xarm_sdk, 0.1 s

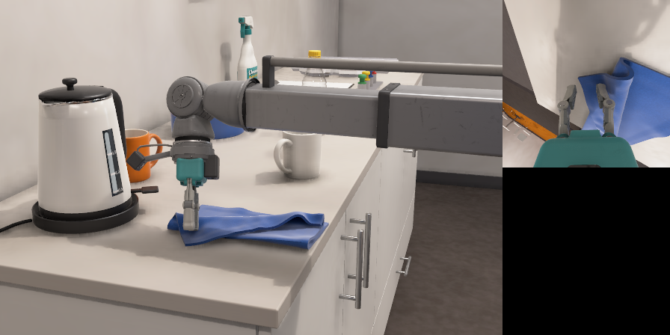R 652 -588 29, 19 36 -91, -45 -80 -40, 30. Camera 962 282 396, -41 -86 -29, -90 43 -1
arm.set_servo_cartesian([652.5, -587.9, 28.8, -156.2, 0.4, -29.4])
arm.set_gripper_position(362)

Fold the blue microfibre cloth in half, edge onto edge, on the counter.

arm.set_servo_cartesian([652.9, -585.7, 19.6, -164.7, 0.6, -29.5])
